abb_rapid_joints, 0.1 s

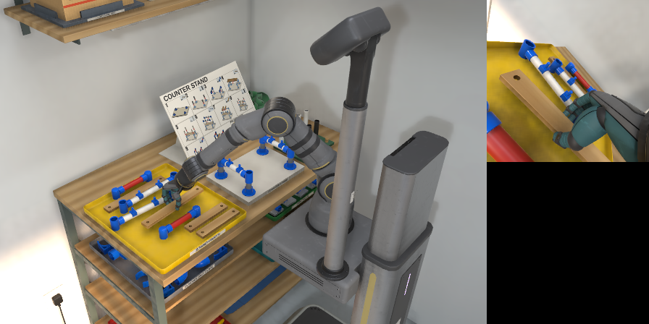R joints -38 33 -3 103 -55 22 83, 501 257 41, 0 1 -100, 100 3 0, 27, tips 12 19 104, 17 59 106, 4 59 105. Torso joints 505. Base. Camera -548 1044 1097, 56 -60 -57, -73 -68 0
MoveAbsJ [-38.3,32.9,-3.5,102.6,-55.1,21.7,82.6], vmax, fine, tool0;
g_MoveTo 26.9;
Set_thumb [12.3,19.4,104.2];
Set_index [17.5,58.5,105.5];
Set_middle [3.5,59.3,104.8];
Set_torso [504.9];
Set_base [0.0,0.0,0.0];

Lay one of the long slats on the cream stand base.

MoveAbsJ [-36.5,30.8,-1.2,102.2,-52.4,24.0,78.8], vmax, fine, tool0;
g_MoveTo 12.2;
Set_thumb [13.7,36.7,99.4];
Set_index [17.0,45.7,102.3];
Set_middle [3.7,53.5,103.1];
Set_base [0.0,0.2,0.0];
